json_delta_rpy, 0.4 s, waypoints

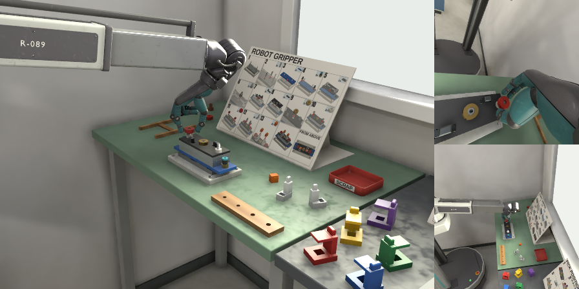R 640 -146 99, 1 0 -100, -51 86 -1, 33, tips 15 24 122, 24 71 123, 6 72 123, -8 31 78, -18 32 70. Base. Camera -277 -894 529, 75 54 -38, 58 -81 0

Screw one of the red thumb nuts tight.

{"arm": {"position": {"x": 0.3, "y": 0.8, "z": -0.1}, "rotation": {"roll": 0.1, "pitch": 0.5, "yaw": 0.0}, "grip": 0.32, "thumb": {"thumb_x": 0.0, "thumb_y": 2.0, "thumb_z": 0.0}, "index": {"index_x": 0.0, "index_y": -3.0, "index_z": 0.0}, "middle": {"middle_x": 0.0, "middle_y": -2.0, "middle_z": 0.0}, "ring": {"ring_x": 0.0, "ring_y": -0.1, "ring_z": -0.5}, "little": {"little_x": 0.3, "little_y": 0.2, "little_z": 0.6}}}
